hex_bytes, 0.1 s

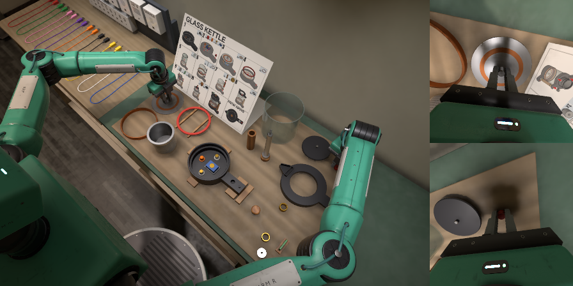R 379 888 417, -1 100 0, 63 1 -78, 17. L -253 888 749, 0 100 0, 69 0 73, 15. Base. Camera 916, -5 86 51, 100 6 0

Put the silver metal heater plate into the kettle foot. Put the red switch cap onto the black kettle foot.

7F97FF784800800800FFF8038007B2800800800FF2800800800
